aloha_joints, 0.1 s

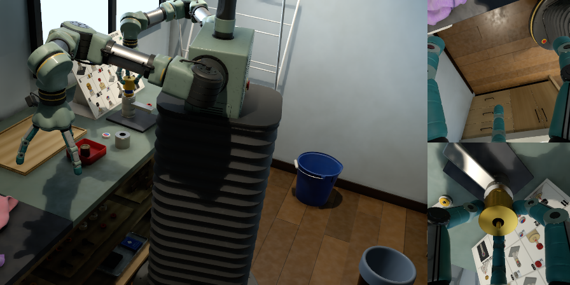R joints 101 66 -112 112 -119 92 -158, 430 -369 982, 0 0 -100, 100 -7 0, 43, tips 0 -30 146, 24 15 146, -26 15 146. L joints 101 -4 80 110 -64 -119 22, 348 492 1138, 0 0 -100, 0 -100 0, 142, tips 0 82 147, 71 -41 147, -71 -41 147. Torso joints 437. Base. Camera -110 1422 1786, 7 -86 -50, -98 -15 11
[1.767, -0.066, 1.397, 1.914, -1.118, -2.068, 0.391, 1.00, 0.000, 0.082, 0.147, 0.071, -0.041, 0.147, -0.071, -0.041, 0.147, 1.754, 1.153, -1.950, 1.960, -2.069, 1.609, -2.752, 0.30, 0.000, -0.030, 0.146, 0.024, 0.015, 0.146, -0.026, 0.015, 0.146, 0.437, 0.000, 0.000, 0.000]

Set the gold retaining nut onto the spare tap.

[1.766, -0.065, 1.396, 1.915, -1.118, -2.069, 0.389, 1.00, 0.000, 0.082, 0.147, 0.071, -0.041, 0.147, -0.071, -0.041, 0.147, 1.713, 1.151, -1.953, 1.953, -2.081, 1.565, -2.733, 0.20, 0.000, 0.006, 0.126, -0.016, -0.009, 0.115, 0.016, -0.011, 0.113, 0.437, 0.000, 0.000, 0.000]
